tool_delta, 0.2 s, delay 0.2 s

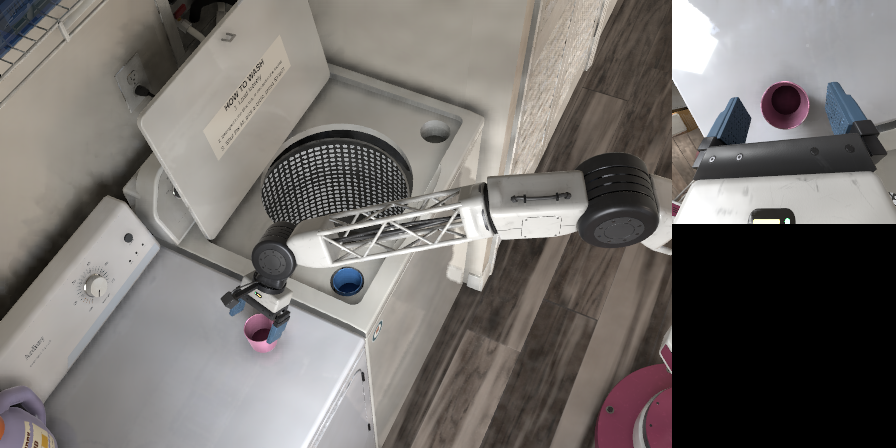R -277 1402 707, -37 84 -39, -79 -6 62, 94. Camera 1497, -6 83 56, 100 8 0

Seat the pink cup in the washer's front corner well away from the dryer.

R499500497507468486437
